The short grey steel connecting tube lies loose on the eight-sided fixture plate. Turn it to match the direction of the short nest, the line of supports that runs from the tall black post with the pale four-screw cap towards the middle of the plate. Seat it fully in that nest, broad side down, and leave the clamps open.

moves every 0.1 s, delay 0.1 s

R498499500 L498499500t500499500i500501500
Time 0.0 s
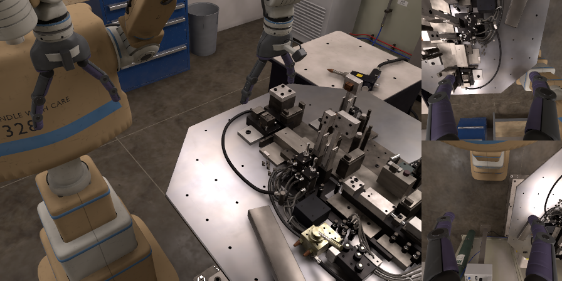C543 R441603381500600500582500558126t500426646i500574647e383557373 L537622427500600500418500443126t500575646i500426647e482555433

L498502495499500499500t500495500i500505500
L499507487496501498500i500505500e496501495
L500514476493502496500t500495500i500505500e492501492
L500520466491502494500t500496500i500504500e491505486
L501525461489503493500i500504500
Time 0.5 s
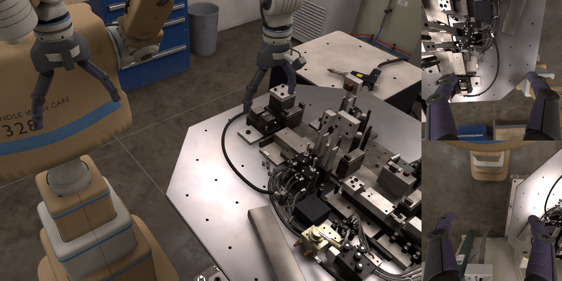C543 R441603381499600500582501558126t500426646i500574647e383557373 L538628418504600492417499444118t500568646i500433647e479556429

L501527459488503492500t500497500i500503500
R498499501 L501528459487503492500t500498501i500505501
L501529460487503492500t500490502i500516502
L501529462487503492500t500498501i500506501
L501531462487503492500t500492501i500513501
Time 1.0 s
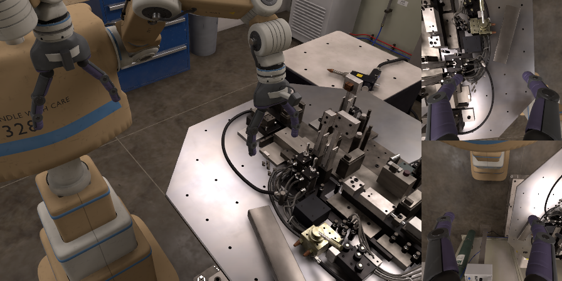C543 R441603381499600500582500558126t500426646i500574647e383557373 L540643397516594471414499449098t500560648i500445648e476564418

L501532462486503492500t500505498i500491498
L501533463486503492500
L501534465486504491500e506523485
L500535466486504491500
L500533469486503492500
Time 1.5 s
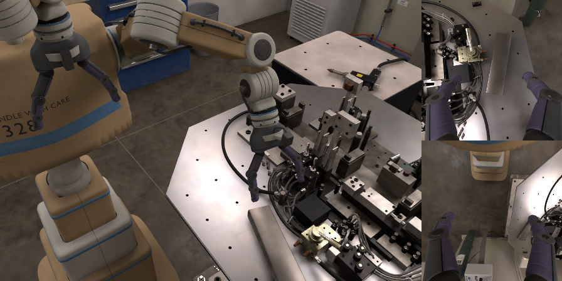C543 R441603381500600500582500558126t500426646i500574647e384557373 L542661378525582449411499455111t500565646i500437647e477575410

L500529474488502493500
L500522481491501495500
L499515487
L499508493
L498503497
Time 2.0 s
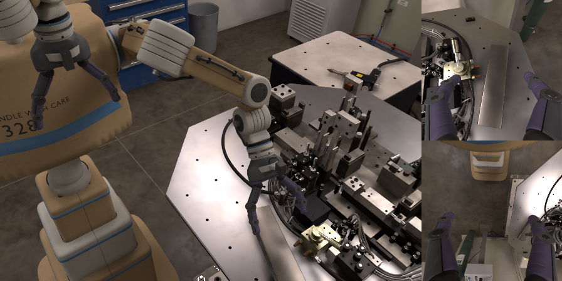C543 R441603381499600500582500558126t500426646i500574647e383557373 L542672368529574439410500457112t500565646i500436647e480585406

hold
hold
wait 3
L498496501
hold
hold
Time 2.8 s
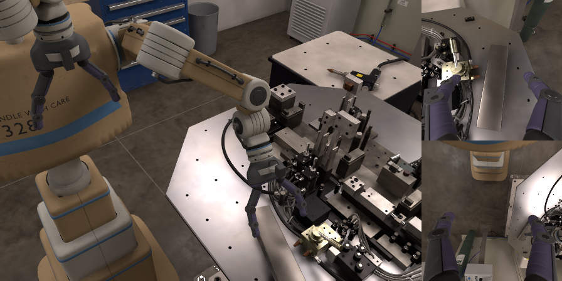C543 R441603381499600500582500558126t500426646i500574647e384557373 L542672368529574439410500457112t500565646i500436647e479585406

hold
L498506500t500487500i500511500
L497515499t500485500i500512500
L496525498500501500500i500512500e507517497
L497530497i500512500e508520497
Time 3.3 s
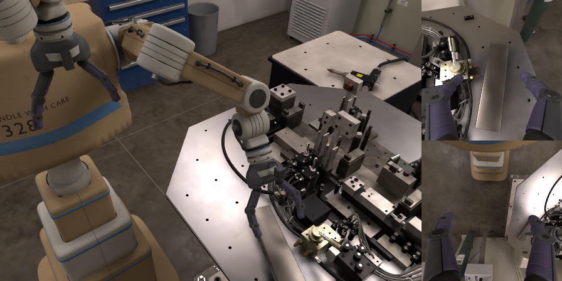C543 R441603381499600500582500558126t500426646i500574647e384557373 L542676368529574439410500457090t500552646i500446647e480589405

L498530497t500498500i500505500
L498526497500500499500t500497500i500505500
L498521498i500501500
L498516498i500512500
L499511499t500498500i500502500
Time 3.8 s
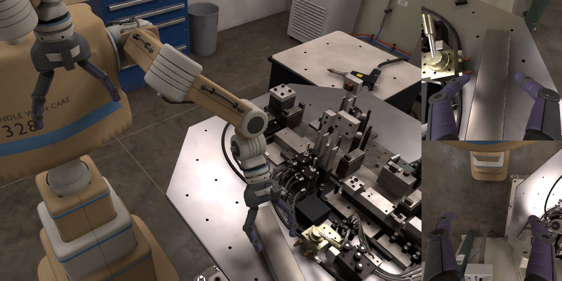C543 R441603381500600500582500558126t500426646i500574647e383557373 L541690366529574439409500458077t500548646i500454647e483598403

L499507499t500496500i500507500
L499503500t500498500i500496500
hold
hold
Lt500495500i500505500
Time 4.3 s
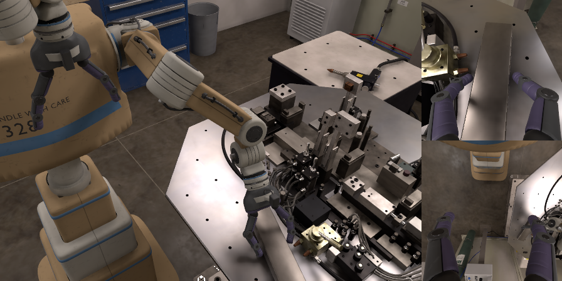C543 R441603381499600500582500558126t500426646i500574647e383557373 L541694366529574439410500457071t500545646i500457647e483600403

Li500505500
Lt500495500i500505500
Lt500495500i500505500
Lt500495500i500505500
Lt500495500i500505500
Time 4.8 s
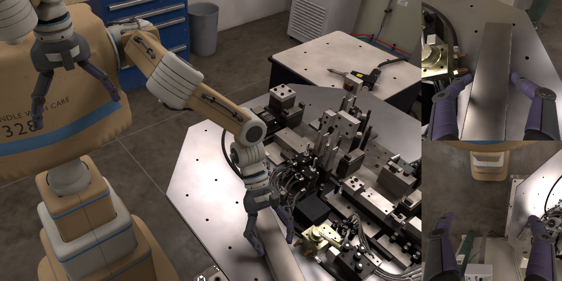C543 R441603381499600500582500558126t500426646i500574647e383557373 L541694365529574439410500457060t500538646i500462647e483600403

Li500507499
Lt500486497i500521495
Lt500477494i500534489
Lt500474492i500538487
Lt500473493i500539487
L499495501
L499492501t500474493
L499487500
L498481500
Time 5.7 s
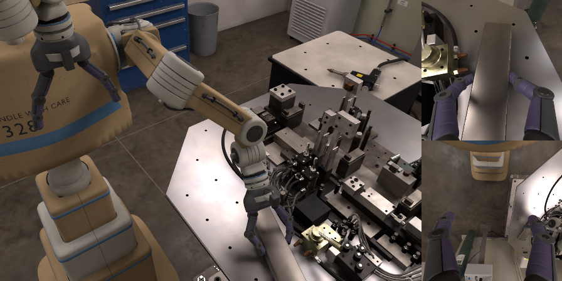C543 R441603381499600500582500558126t500426646i500574647e383557373 L542693366529574439409500458054t500536646i500465646e483599403

L498477500
L498474501e499485503
L498477501e500487503
L499482502e501490503
L498489501
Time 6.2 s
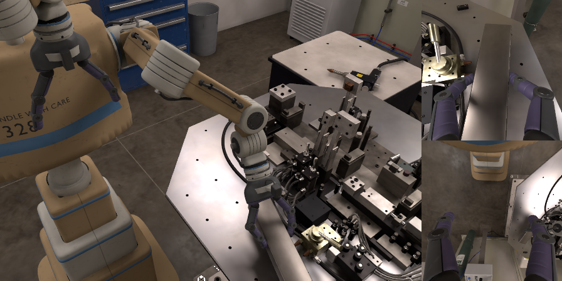C543 R441603381499600500582500558126t500426646i500574647e383557373 L541683366529574439409500457054t500536646i500465646e481593404

hold
hold
hold
L495491504
L491486508500499500500
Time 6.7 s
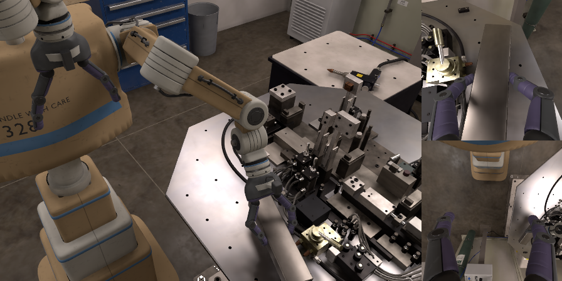C543 R441603381499600500582500558126t500426646i500574647e383557373 L541682366529574439409500457054t500536646i500465646e480591404

L488480513
L485475517
L487470525
L490466532500501500500e503474513
L495464541499502500500e513470521
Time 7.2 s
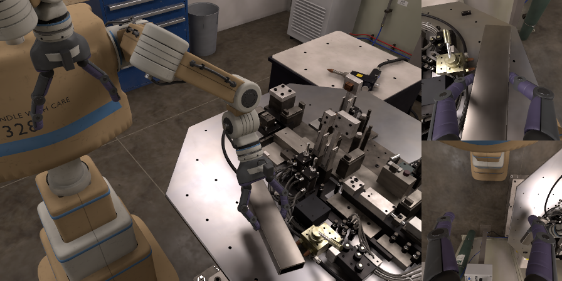C543 R441603381499600500582500558126t500426646i500574647e383557373 L536670376530574439410501457054t500536646i500465646e476581406

L499464547499502500500e521470527
L503467551499503500500e527472533
L505471552e530473539
L507476554500502501500e531472549
L508478554499502500500e529471558
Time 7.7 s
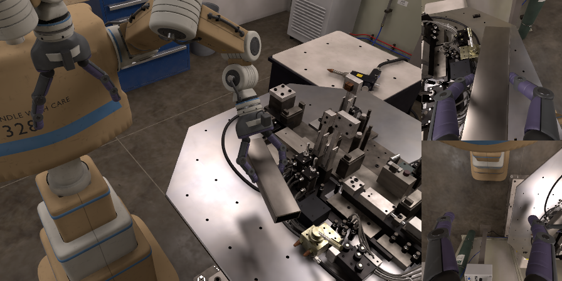C543 R441603381499600500582500558126t500426646i500574647e383557373 L537657399528573438409501459054t500536646i500465646e489566424

L508482555e526477560
L509485557499500500500e522484555
L509488557500499501500e518492548
L510490556500498500500e516497544
L511492557499497500500e516500544
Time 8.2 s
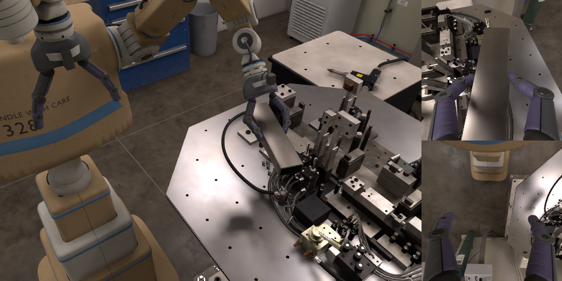C543 R441603381499600500582500558126t500426646i500574647e383557373 L543650427528572437409500460054t500536646i500465646e499558451

L511494557499496500500e514503543
L511496558499494500500e512506543
L512498558499493500500e511508541
L514500557500492499500e510511540
L516502555500491499500e509513538
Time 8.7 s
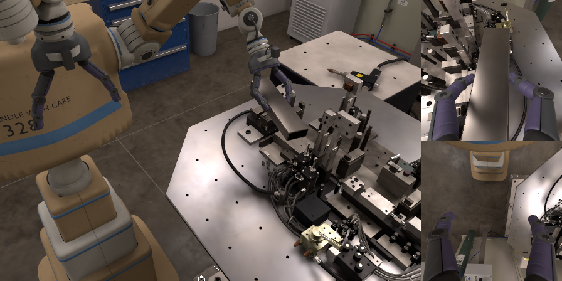C543 R441603381500600500582500558126t500426646i500574647e383557373 L551650459535571439413499450054t500536646i500465646e504561473

L521504551499488499500e508515536
L526506546499486499500e508517532
L534509533499485499500e512520518
L540510518500485499500e514520507
L540509498500487498500e513515496
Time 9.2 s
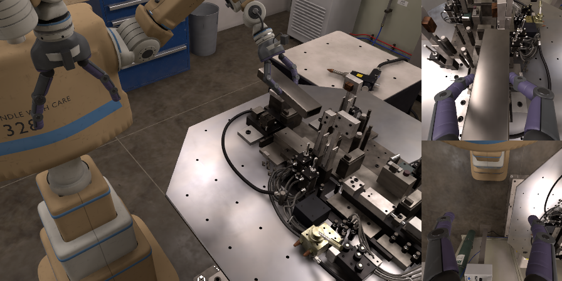C543 R441603382500600500582500558126t500426646i500574647e383557373 L564655478547570446425499434054t500536646i500465646e509569485

L535506483500490498500e510510489
L526504475500493498500e508506485
L517502474500496499500e506504485
L510501477500497499500e505503487
L505501481e504503489
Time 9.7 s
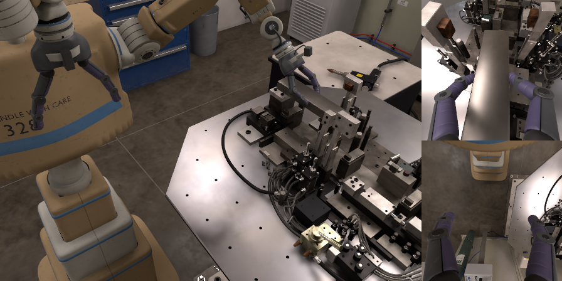C543 R441603381500600500582500558126t500426646i500574647e383557373 L580660469554569452434499425054t500535646i500465646e513572479

L502499486e503503492
L500498490e502502494
Le501502498
L498496498
hold
